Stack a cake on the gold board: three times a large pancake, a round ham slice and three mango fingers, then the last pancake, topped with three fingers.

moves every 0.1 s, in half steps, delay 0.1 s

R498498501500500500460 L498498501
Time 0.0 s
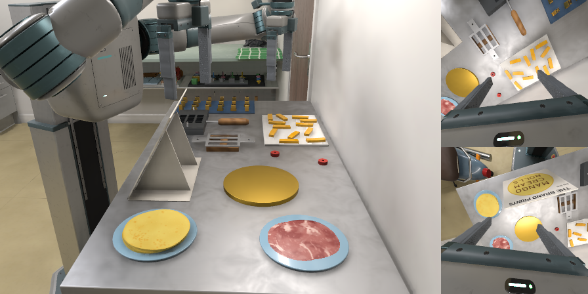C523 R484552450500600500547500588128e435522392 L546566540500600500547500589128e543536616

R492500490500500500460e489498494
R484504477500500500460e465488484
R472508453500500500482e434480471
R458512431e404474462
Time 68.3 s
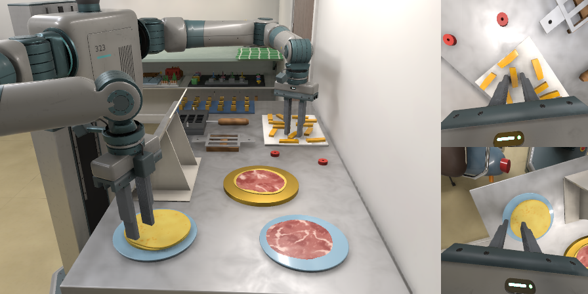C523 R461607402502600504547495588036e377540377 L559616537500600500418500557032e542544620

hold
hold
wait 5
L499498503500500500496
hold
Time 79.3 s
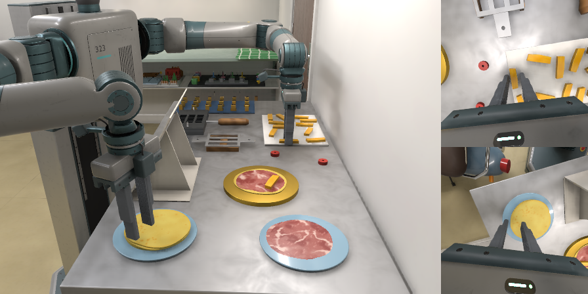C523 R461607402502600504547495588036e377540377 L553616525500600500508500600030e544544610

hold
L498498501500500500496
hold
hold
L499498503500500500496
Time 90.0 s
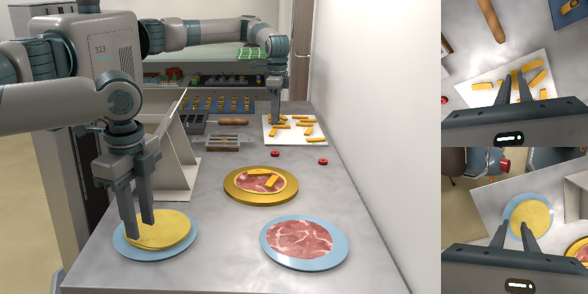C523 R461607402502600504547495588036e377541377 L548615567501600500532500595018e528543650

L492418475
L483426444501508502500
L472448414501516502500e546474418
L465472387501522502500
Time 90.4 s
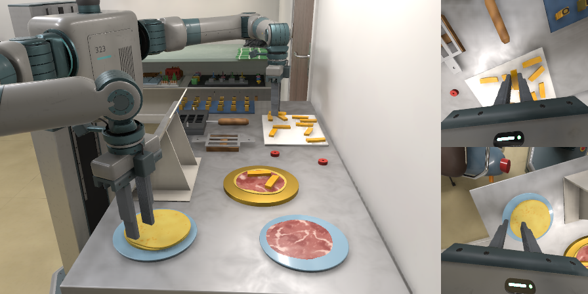C523 R461607402502600504547495588036e377541377 L548605564501600500533500594018e530540647

L462488373500524500500
L459494367500526500500
L457498366498526501500
L457498366498526501500
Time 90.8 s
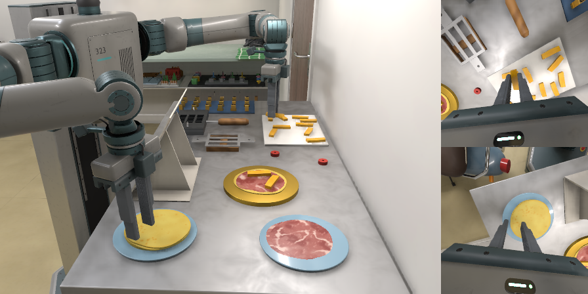C523 R461607402502600504547495588036e377541377 L543602545500600501544499590018e538537630

L457500366497524499500e533496362
L459500366497524499500
L459500366497524499500
L459498367498524501500
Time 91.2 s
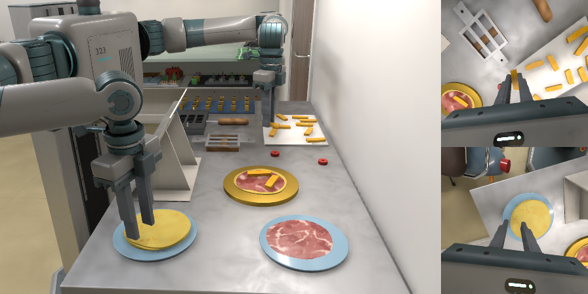C523 R461607402502600504547495588036e377541377 L536602524500600500556500583018e544537608

L461498367500524500500
L461498367499524498500
L459498367499524498500e490496359
L458498368497524499500
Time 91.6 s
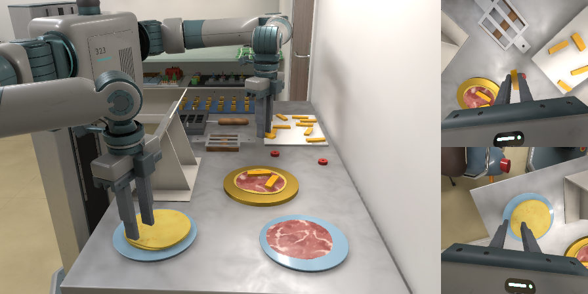C523 R461607402502600504547495588036e377541377 L530602502500600501566500575018e546537586

L458496368497524499500
L460498374497524499500
L462498379497522499500
L467498390497522499500
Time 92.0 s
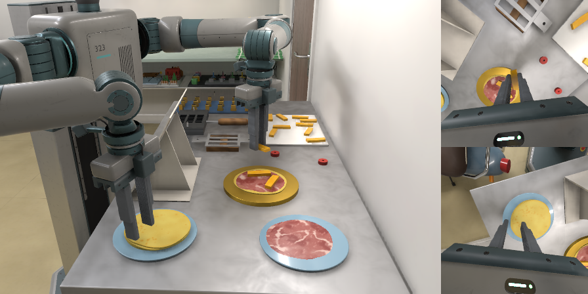C523 R461607402502600504547495588036e377540377 L524602481500600501576500565018e543536564

L470500402497520499500
L475508419497518499500
L479518435498514501500
L484532452
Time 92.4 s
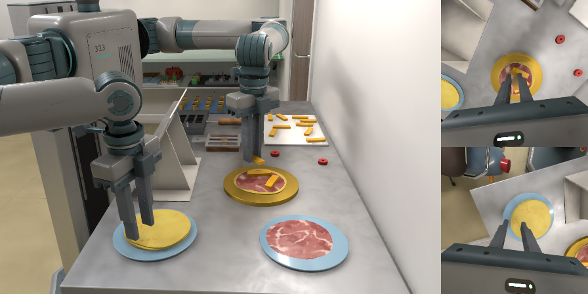C523 R461607402502600504547495588036e377540377 L519602465500600500583500556018e537536548

L489540468
L493542483
L497540493499500498500
L497534499
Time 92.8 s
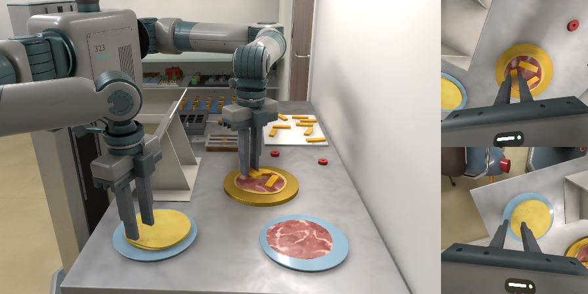C523 R461607402502600504547495588036e377540377 L517608458500600500585500553018e534540542

L499528503
L499520503
L499514503
hold
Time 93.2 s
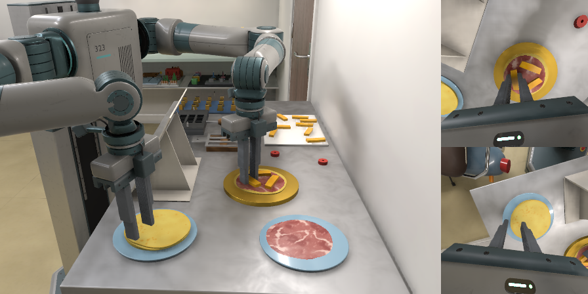C523 R461607402502600504547495588036e377540377 L517613458500600500585500553018e534543541

hold
hold
hold
L499498503500500500514
L499498503500500500513
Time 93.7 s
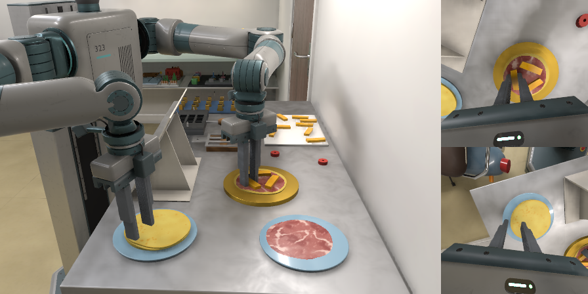C523 R461607402502600504547495588036e377540377 L517614458500600500585500553018e534544541

hold
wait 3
L499492503
L499482503
L499466503
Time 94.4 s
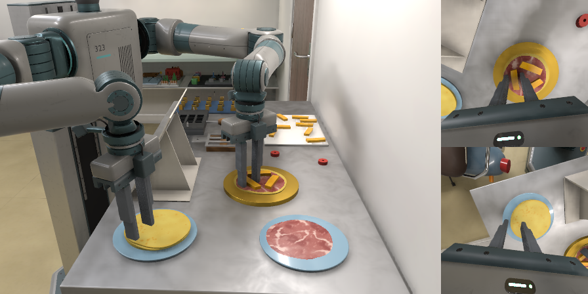C523 R461607402502600504547495588036e377540377 L517614458500600500585500553031e534544541

L500448504
L504436514
L508428529500498500500
L514436555500490500500
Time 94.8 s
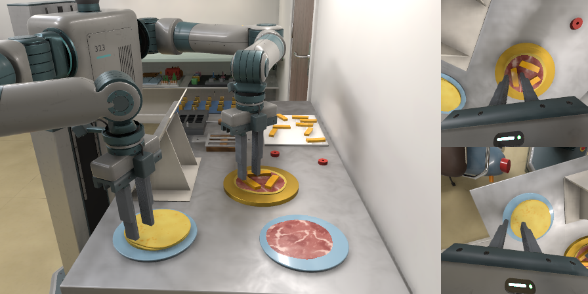C523 R461607402502600504547495588036e377540377 L517608458500600500585500553031e534540542

L524450577500480500500
L531464600500472500500
L537474613500468500500
L540478620500466500500
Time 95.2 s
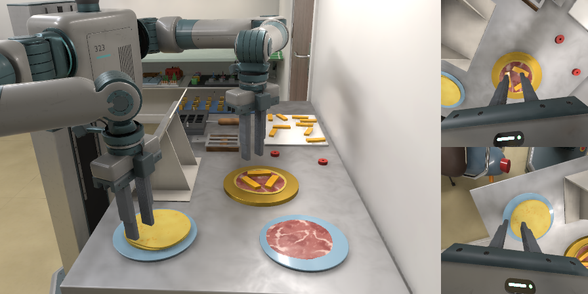C523 R461607402502600504547495588036e377540377 L520600468501600500580500560031e538535551

L543478623501466502500e530486618
L543478623501466502500
L544480625501468502500
L542480626501468502500
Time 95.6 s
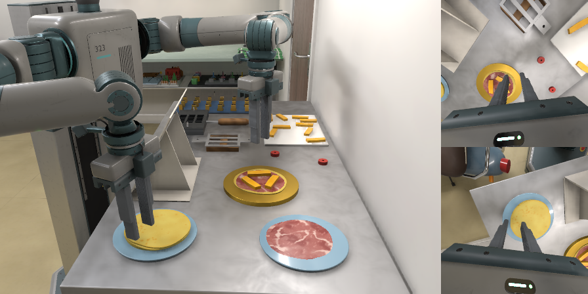C523 R461607402502600504547495588036e377540377 L527596486501600499567500574031e544533570

L542480626500468500500
L541480624500468500500
L539480624502468499500
L539482624503466501500
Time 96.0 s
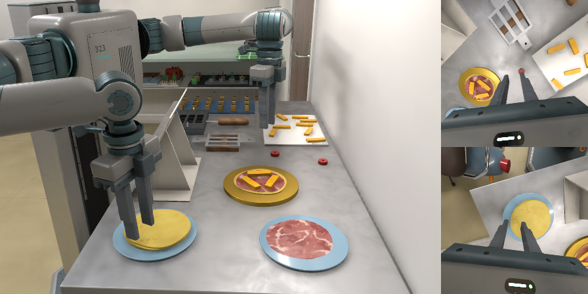C523 R461607402502600504547495588036e377540377 L534593505500600499554501584031e546532590

L542482626503466501500e485492619
L542482626501466502500
L544480625500468500500
L542478626500468500500
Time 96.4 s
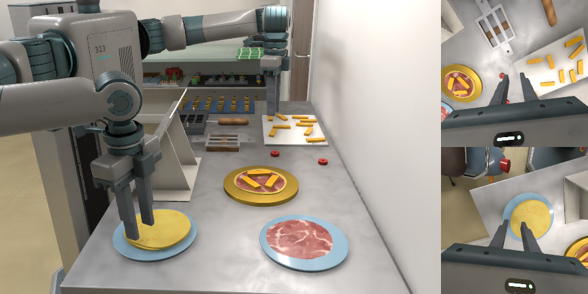C523 R461608402502600504547495588036e377541377 L540591525500600500537500593031e544531610

L542480626500468500500
L540482620502470499500
L536484606502472499500e467498586
L529486585502478499500
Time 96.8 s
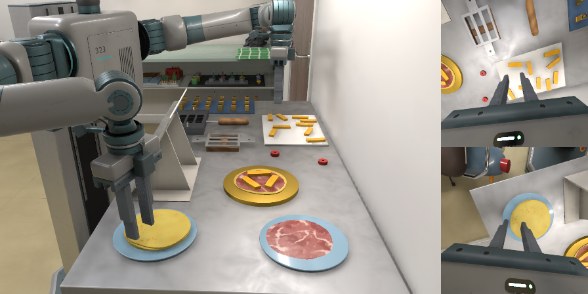C523 R461607402502600504547495588036e377541377 L548587546500600499519501598031e537531632

L520490563503482501500
L513494542
L506496524500494500500
hold
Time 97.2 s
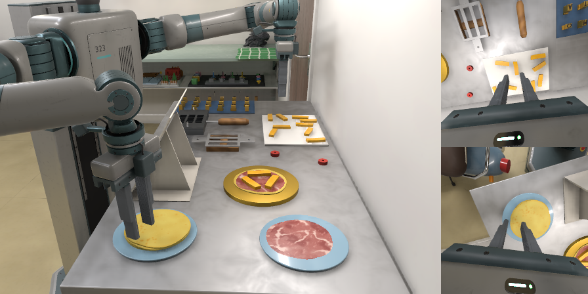C523 R461607402502600504547495588036e377540377 L551586555500600500510500599031e534531638

hold
hold
hold
R499504503
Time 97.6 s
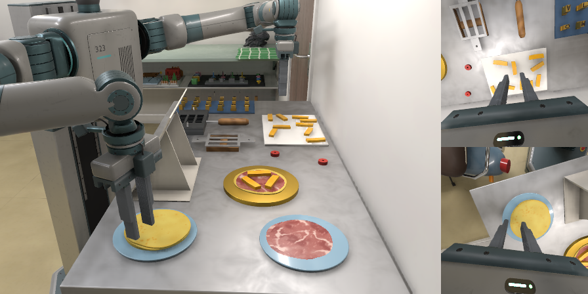C523 R461607402502600504547495588036e377540377 L552586556500600500509500600031e534531639

R499512503
R499520503
R499524503
R499526503
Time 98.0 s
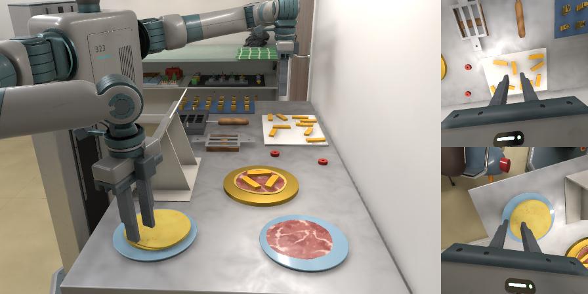C523 R461609402502600504547495588036e377541377 L552586557500600500509500600031e534531639

R499524503
R500520504
R498518505
R497514503
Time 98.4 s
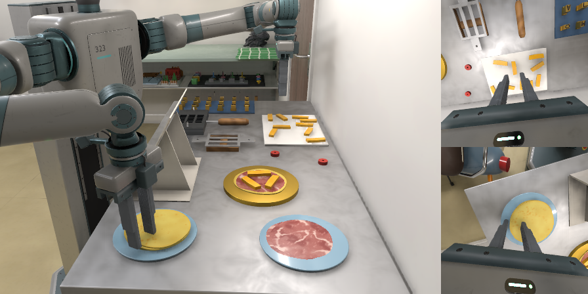C523 R461614403502600504547495588036e377543377 L552586556500600500509500600031e534531639

R497510503
R499506503
R499504503
hold
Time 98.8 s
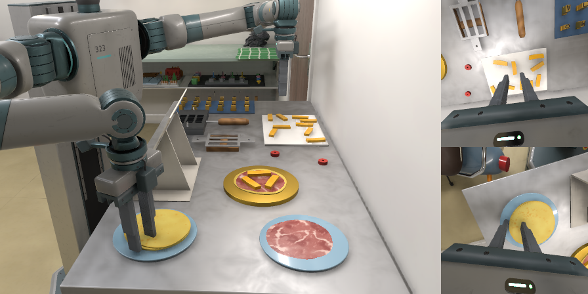C523 R461615403502600504547495588036e377543377 L552586557500600500509500600031e534531639

hold
R499502503500500500497
R500502504
R500502504500500500497
R500502504500500500497
R500502504500500500497
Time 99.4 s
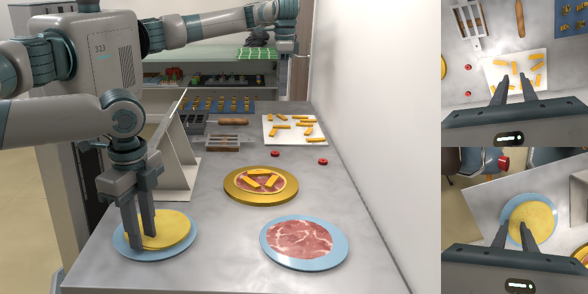C523 R461615403503600504547495588032e377543377 L552586557500600500509500600031e534531639

R502502504500500500497
R502502506500500500497
R502502504500500500497
R500502506500500500497
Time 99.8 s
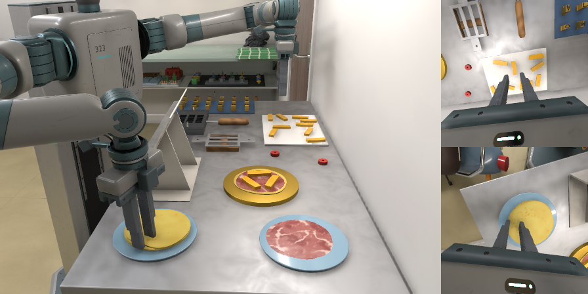C523 R461615404503600505547495588026e378543377 L552586557500600500509500600031e534531639

R500502504500500500497
R500502506500500500497
R500502504500500500497
R500502506500500500497
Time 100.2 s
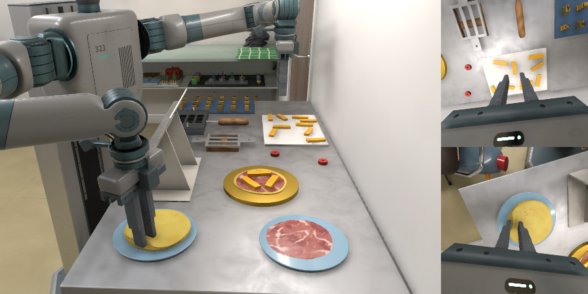C523 R462615405503600505546494588018e378543377 L552586557500600500509500600031e534531639

R500502506500500500497
R500502506502500499497
R500502506502500499497
R500502506502500499497
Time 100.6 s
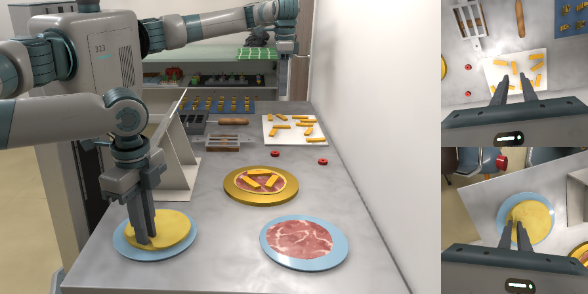C523 R462615405503600505547494588014e379543377 L552586557500600500509500600031e534531639

R500502504500500500497
R500502504
R500502504500500500497
hold
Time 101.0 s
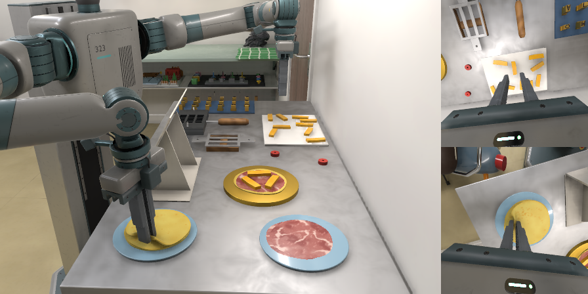C523 R463615406503600506547493588008e379544377 L552586557500600500509500600031e534531639

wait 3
R499502503500500500506
R499498503
R500494504
R500484504499500503500
R500476506497500503500
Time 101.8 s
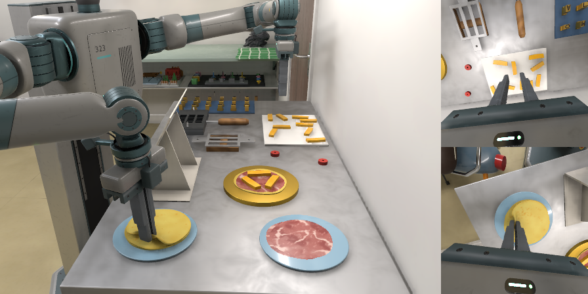C523 R463615406503600506547493588005e379543377 L552586556500600500509500600031e534531639

R500466506495500504500
R501458508493500503500
R504452509493500503500
R505448513493500503500
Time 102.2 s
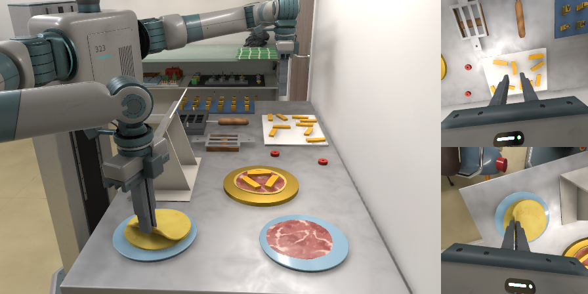C523 R463609407501600503547497588005e382541377 L552586556500600500509500600031e534531639

R506448515
R507446517
R506446519
R508446518e525474503
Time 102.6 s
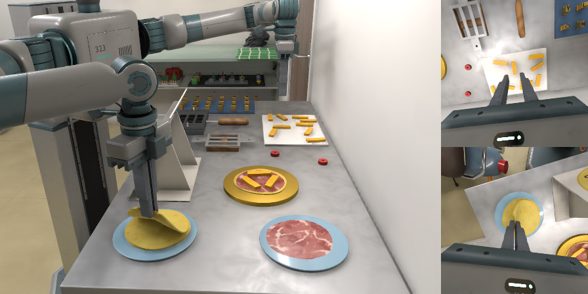C523 R464602409500600501547499588005e385539377 L552586556500600500509500600031e534531639

R508452518
R507458517
R505468513
R502476510
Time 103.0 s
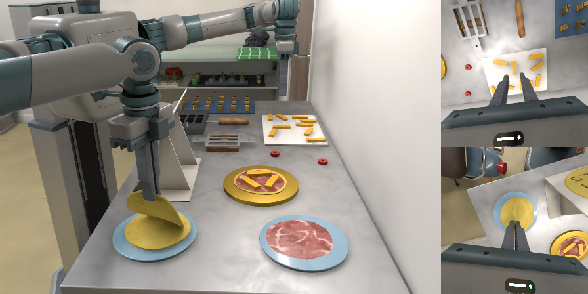C523 R466594412500600501547499588005e388535377 L552586557500600500509500600031e534531639

hold
R499492503
hold
hold
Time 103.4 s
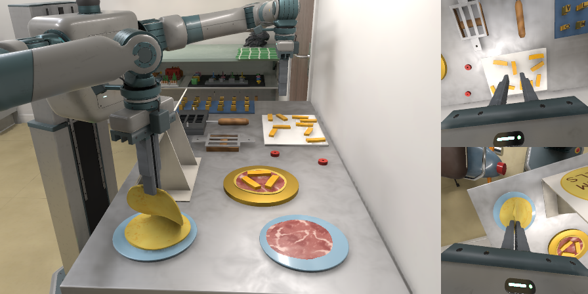C523 R466592413500600501547499588005e389534377 L552586556500600500509500600031e534531639

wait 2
R499490503
R502482504
R502468506
R505458507498500501500
R508446508
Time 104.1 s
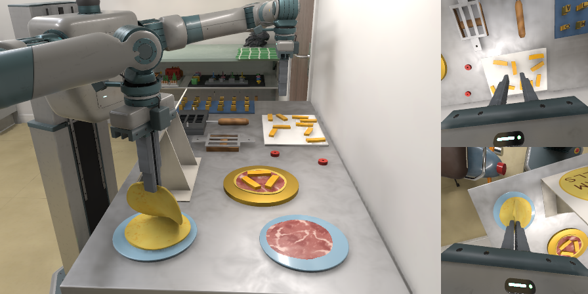C523 R467590413500600501547499588005e390533378 L552586556500600500509500600031e534531639

R515438509
R534438508
R554444504
R572460500e573474513
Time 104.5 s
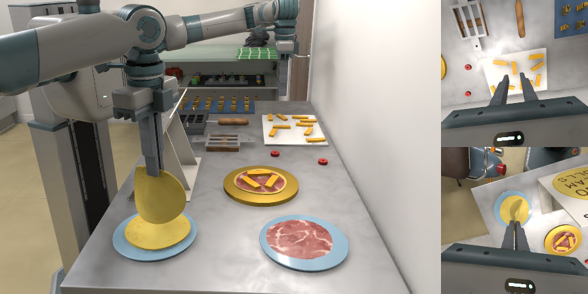C523 R469582414500600500547500588005e393530378 L552586557500600500509500600031e534531639

R584476497
R588486498
R589492500
R588494508 L498498501
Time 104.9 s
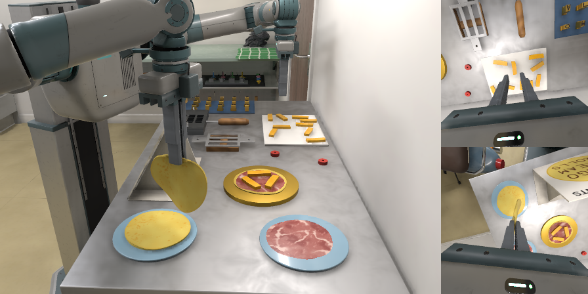C523 R481577414499600500547500588005e405527380 L552586556500600500509500600031e534531639

R589496521
R585498536
R577498550
R567498561e579490534
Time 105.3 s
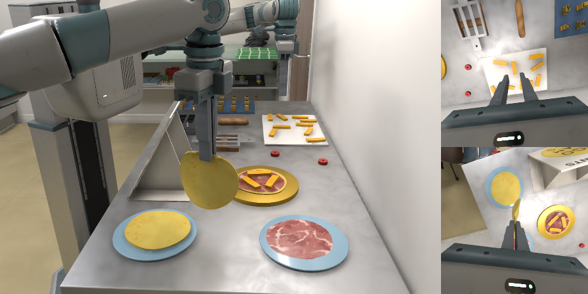C523 R497576417499600500547500588005e422525385 L552586556500600500509500600031e534531639

R558498571
R550498577
R545498581
R544500584
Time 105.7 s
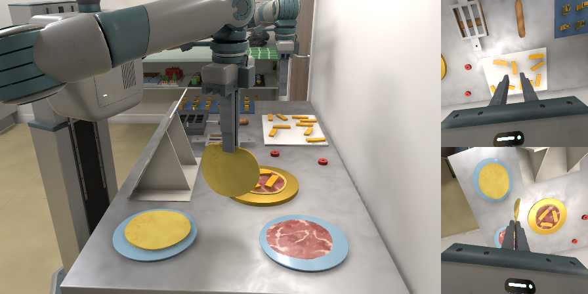C523 R506576426500600500547500588005e430524390 L552586557500600500509500600031e534531639

R542500584
R542500584
R539500583e565492546
R539500583
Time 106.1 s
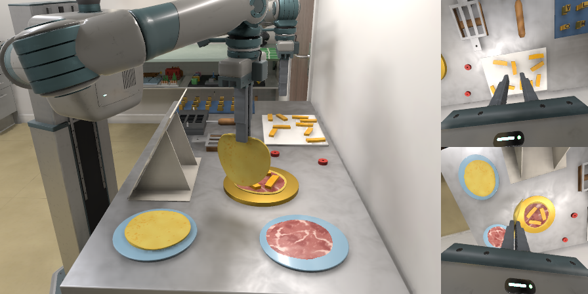C523 R513577439500600500547500588005e441523396 L552586557500600500509500600031e534531639

R541502582
R541502582
R542504584
R541506582
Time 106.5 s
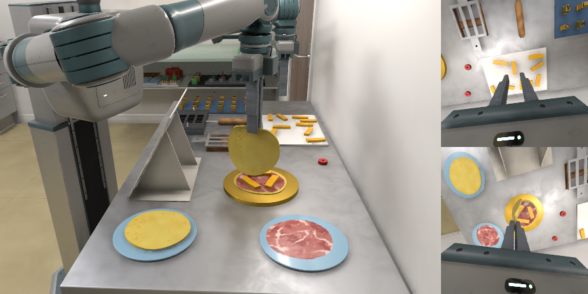C523 R520577452500600500547500588005e451522404 L552586557500600500509500600031e534531639

R541508582
R540512581
R540514579
R535514572
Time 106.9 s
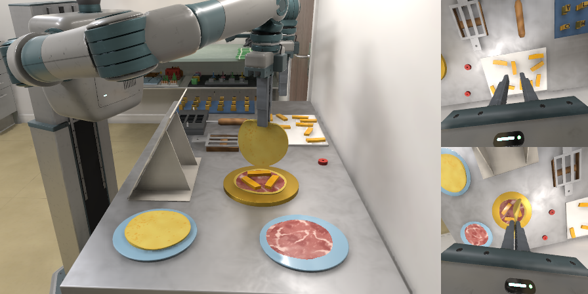C523 R527579465500600500547500588005e461522413 L552586557500600500509500600031e534531639

R529512564
R522508547
R514506533
R508502518
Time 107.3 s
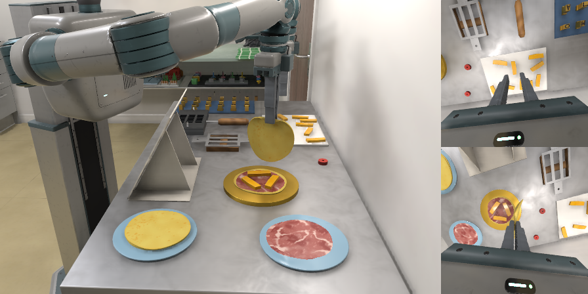C523 R532581476500600500547500588005e468523421 L552586557500600500509500600031e534531639

hold
hold
hold
hold
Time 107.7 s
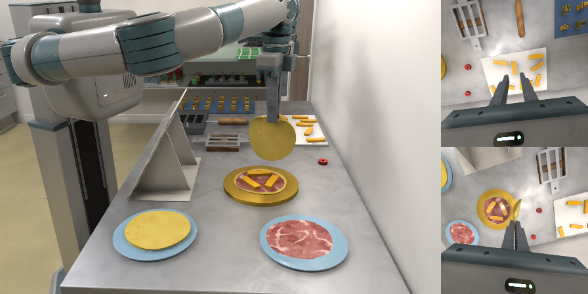C523 R533581478500600500547500588005e469523423 L552586557500600500509500600031e534531639

hold
hold
R495498498
R494498496
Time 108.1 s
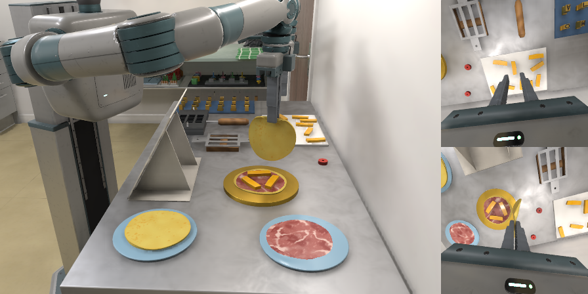C523 R533581478500600500547500588005e469523423 L552586557500600500509500600031e534531639

Re497496499
hold
hold
hold
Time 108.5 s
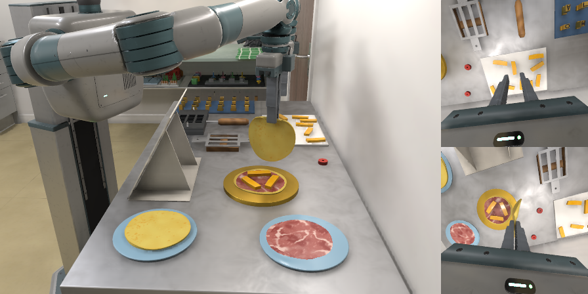C523 R533581478500600500547500588005e469523423 L552586557500600500509500600031e534531639

hold
hold
hold
hold
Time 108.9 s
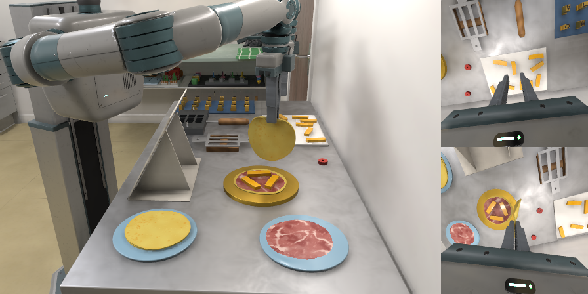C523 R533581478500600500547500588005e469523423 L552586557500600500509500600031e534531639

hold
hold
R497504499
R497510497
